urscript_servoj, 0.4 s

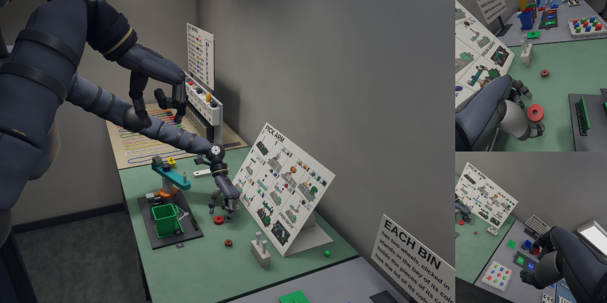R joints 94 69 -44 119 92 -104 37, 420 -300 557, 0 0 -100, 98 19 0, 23, tips 14 21 124, 15 74 125, 6 43 74, -10 40 66, -21 39 59. L joints 48 17 -59 43 96 -55 -43, 585 78 31, -32 -26 -91, -63 78 0, 36, tips 15 -12 124, 15 -82 125, 7 -44 74, -10 -40 66, -22 -39 59. Torso joints 818. Base. Camera 426 -872 788, 17 87 -47, 98 -18 1
servoj([1.6352, 1.2095, -0.7667, 2.0763, 1.6097, -1.8066, 0.6490]) # right
rq_move(195) # right
set_thumb([0.014, 0.021, 0.124]) # right
set_index([0.015, 0.074, 0.125]) # right
set_middle([0.006, 0.043, 0.074]) # right
set_ring([-0.010, 0.040, 0.066]) # right
set_little([-0.021, 0.039, 0.059]) # right
servoj([0.8381, 0.3047, -1.0212, 0.7587, 1.6811, -0.9653, -0.7495]) # left
rq_move(158) # left
set_thumb([0.015, -0.012, 0.124]) # left
set_index([0.015, -0.082, 0.125]) # left
set_middle([0.007, -0.044, 0.074]) # left
set_ring([-0.010, -0.040, 0.066]) # left
set_little([-0.022, -0.039, 0.059]) # left
set_torso([0.818])
set_base([0.000, 0.000, 0.0000])

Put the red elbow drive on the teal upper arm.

rq_move(193) # right
set_thumb([0.015, 0.021, 0.124]) # right
set_index([0.015, 0.073, 0.125]) # right
set_middle([0.006, 0.044, 0.073]) # right
servoj([0.8317, 0.2632, -1.0037, 0.6690, 1.6913, -0.9595, -0.8226]) # left
set_thumb([0.015, -0.011, 0.124]) # left
set_index([0.015, -0.083, 0.125]) # left
set_middle([0.007, -0.044, 0.073]) # left
set_little([-0.021, -0.039, 0.059]) # left
set_base([0.000, 0.000, -0.0002])
